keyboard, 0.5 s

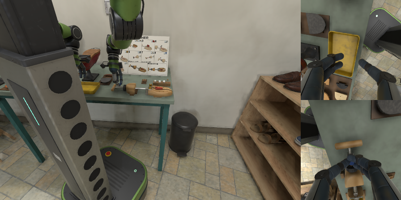R -188 407 785, 9 99 6, 9 -7 99, 0, tips 0 -11 145, 12 0 143, -12 12 147. L -393 364 751, 1 98 17, 0 17 -98, 36, tips 0 27 145, 12 -25 146, -12 -26 146. Base. Camera 1265, 1 56 83, 100 -2 0

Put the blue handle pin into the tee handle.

R> d1 f6
